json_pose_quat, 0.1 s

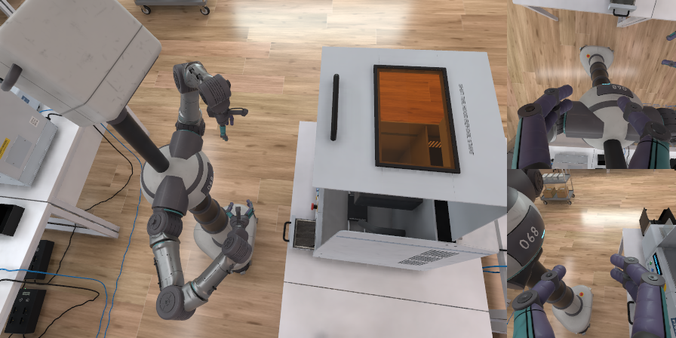R 254 -91 459, -14 86 -49, 99 17 1, 41, tips 0 -30 97, 8 22 97, -8 22 97. L 210 81 621, 0 0 -100, 0 -100 0, 41, tips 0 30 96, 8 -22 97, -8 -22 97. Camera 427 -355 1357, -15 39 -91, 98 14 -10
{"right": {"position": [0.254, -0.091, 0.459], "rotation": [0.385, -0.555, -0.660, -0.329], "gripper": 0.041, "thumb": [0.000, -0.030, 0.097], "index": [0.008, 0.022, 0.097], "middle": [-0.008, 0.022, 0.097]}, "left": {"position": [0.210, 0.081, 0.621], "rotation": [0.001, 1.000, 0.000, 0.001], "gripper": 0.041, "thumb": [0.000, 0.030, 0.096], "index": [0.008, -0.022, 0.097], "middle": [-0.008, -0.022, 0.097]}}

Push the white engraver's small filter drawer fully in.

{"right": {"position": [0.265, -0.088, 0.403], "rotation": [0.377, -0.527, -0.676, -0.351], "gripper": 0.023, "thumb": [0.000, -0.022, 0.096], "index": [0.008, 0.011, 0.097], "middle": [-0.008, 0.011, 0.097]}, "left": {"position": [0.211, 0.081, 0.621], "gripper": 0.023, "thumb": [0.000, 0.022, 0.096], "index": [0.008, -0.011, 0.097], "middle": [-0.008, -0.011, 0.097]}}
